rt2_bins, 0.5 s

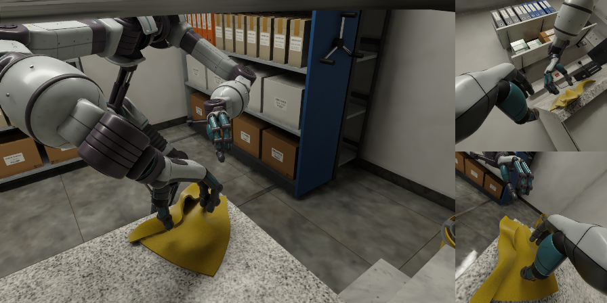R 483 -797 913, 2 3 -100, 65 76 4, 75, tips 21 10 153, 30 105 155, 5 106 155. L 511 -554 935, 30 -79 -53, -19 50 -85, 40, tips 21 -28 153, 30 -88 155, 6 -88 154. Camera 670 -1273 1339, -17 86 -48, 98 18 -3

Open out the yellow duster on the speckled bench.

0 130 126 104 126 130 136 94 128 128 128 128 128 128 128 128 128 129 128 128 128 128 128 169 128 128 128 128 128 128 128 128 128
